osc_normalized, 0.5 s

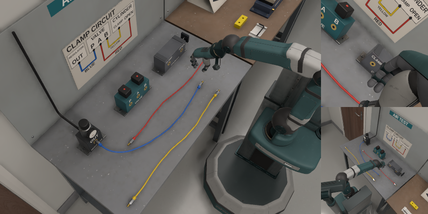R 67 -433 153, -1 0 -100, 0 -100 0, 27, tips 15 26 124, 21 67 125, 4 68 125. Base. Camera 887 -36 1238, -42 -32 -85, -59 80 -1

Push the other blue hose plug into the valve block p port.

[-0.136, 0.051, -0.455, 0.001, 0.099, 0.063, 0.44, 0.000, 0.000, 0.000, 0.000, 0.000, 0.000, 0.000, 0.000, 0.000, 0.000, 0.000, 0.000]
